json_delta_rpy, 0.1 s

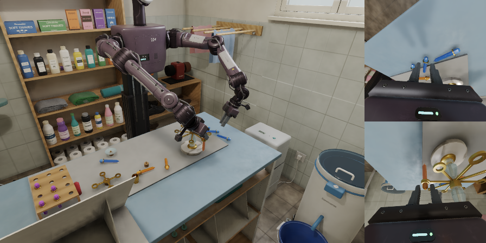R 676 -40 955, -6 63 -77, -99 -11 -2, 25. L 569 216 887, -23 -35 -91, 84 -55 0, 24. Base. Camera 1290 -660 1521, -68 54 -49, 62 79 1

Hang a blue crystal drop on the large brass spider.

{"right": {"position": {"x": -1.2, "y": -1.1, "z": 0.9}}}
